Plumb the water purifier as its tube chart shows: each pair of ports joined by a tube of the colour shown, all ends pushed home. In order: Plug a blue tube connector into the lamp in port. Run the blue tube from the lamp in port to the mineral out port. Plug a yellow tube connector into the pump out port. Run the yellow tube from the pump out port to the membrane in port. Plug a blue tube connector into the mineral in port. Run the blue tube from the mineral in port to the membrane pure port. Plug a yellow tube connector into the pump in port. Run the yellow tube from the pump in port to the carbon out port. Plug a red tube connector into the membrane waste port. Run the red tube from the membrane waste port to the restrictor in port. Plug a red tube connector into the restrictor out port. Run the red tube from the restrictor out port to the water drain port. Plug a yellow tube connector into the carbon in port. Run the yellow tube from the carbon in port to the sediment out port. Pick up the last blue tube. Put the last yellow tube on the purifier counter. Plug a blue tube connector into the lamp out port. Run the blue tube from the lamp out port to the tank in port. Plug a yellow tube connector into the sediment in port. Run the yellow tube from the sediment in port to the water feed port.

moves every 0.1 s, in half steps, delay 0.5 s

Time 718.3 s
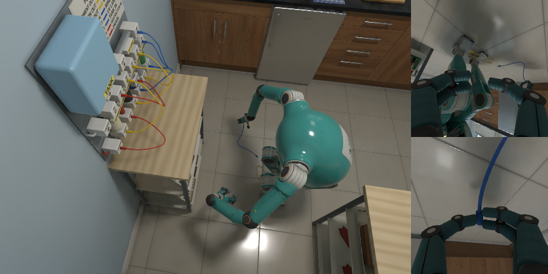C561 R579987559489591541403499474006t500488629i512512632m488511631e597860539 L541941380560571537440509579026t500522629i512479630m488479630e557860321

hold
hold
hold
hold
hold
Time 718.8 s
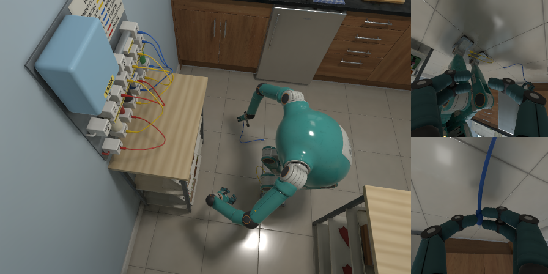C561 R578985562488590542404500474006t500488629i512512632m488511631e596858540 L541941380560571537440509579026t500522629i512479630m488479630e557860321

hold
hold
hold
hold
hold
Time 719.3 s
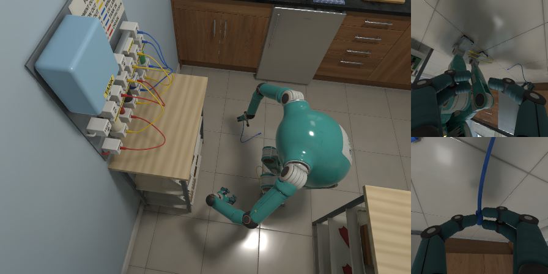C561 R578985562488590542404500474006t500488629i512512632m488511631e596858540 L541941380560571537440509579026t500522629i512479630m488479630e557860321

hold
hold
hold
hold
hold
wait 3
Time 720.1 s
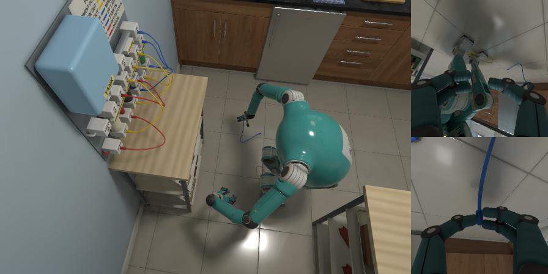C561 R578985562488590542404500474006t500488629i512512632m488511631e596858540 L541941380560571537440509579026t500522629i512479630m488479630e557860321

hold
hold
hold
Ri500493495m500496498
hold
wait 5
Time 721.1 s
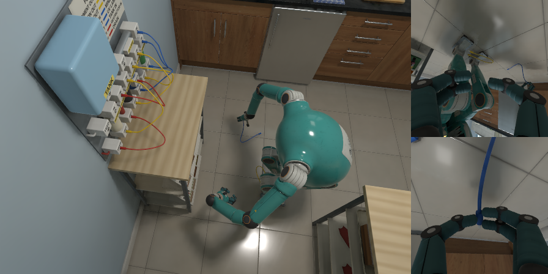C561 R578985562488590542404500474006t500488629i512512631m488511631e596858540 L541941380560571537440509579026t500522629i512479630m488479630e557860321

hold
hold
hold
hold
hold
hold
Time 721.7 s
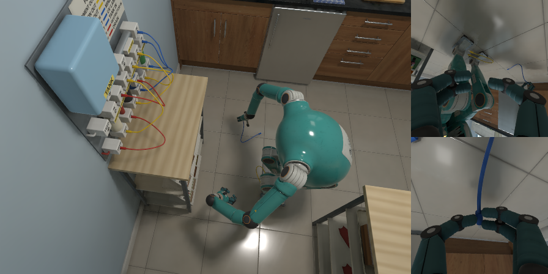C561 R578985562488590542404500474006t500488629i512511631m488510631e596858540 L541941380560571537440509579026t500522629i512479630m488479630e557860321

hold
hold
hold
hold
hold
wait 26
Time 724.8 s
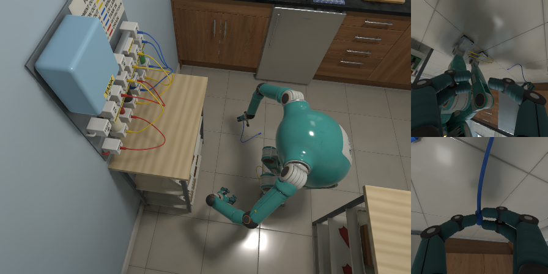C561 R578985562488590542404500474006t500488629i512511631m488510631e596858540 L541941380560571537440509579026t500522629i512479630m488479630e557860321

hold
hold
hold
hold
hold
hold
hold
hold
hold
hold
hold
hold
hold
hold
hold
hold
hold
hold
hold
hold
hold
hold
hold
hold
hold
hold
hold
hold
hold
hold
hold
hold
hold
hold
hold
hold
hold
hold
hold
hold
hold
hold
hold
hold
hold
hold
hold
hold
hold
hold
hold
hold
hold
hold
hold
hold
hold
hold
hold
hold
hold
hold
hold
hold
hold
hold
hold
hold
hold
hold
hold
hold
hold
hold
hold
hold
hold
hold
hold
hold
hold
hold
hold
hold
hold
hold
hold
hold
hold
hold
hold
hold
hold
hold
hold
Rm500498499
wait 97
R499494492498500501500
R500490483496502499500e489486506
R498488475493502498500
R497484467490504497500
R499482462489504498500
